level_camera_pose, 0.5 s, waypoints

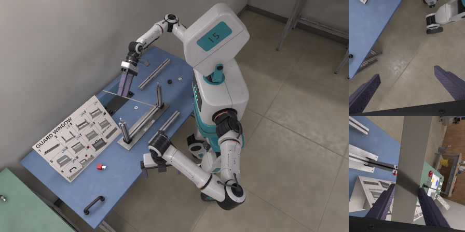R -290 1018 855, -29 59 -75, -22 -81 -55, 55. L -61 1014 404, 0 100 0, 99 0 14, 128. Base. Camera 2116, -1 82 57, 100 1 0
R428755464471559425478419445055 L485753351500600500599500514128 B500500500

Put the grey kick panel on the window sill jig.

R427754462471557423480418446045 L485753352500600501599500515088
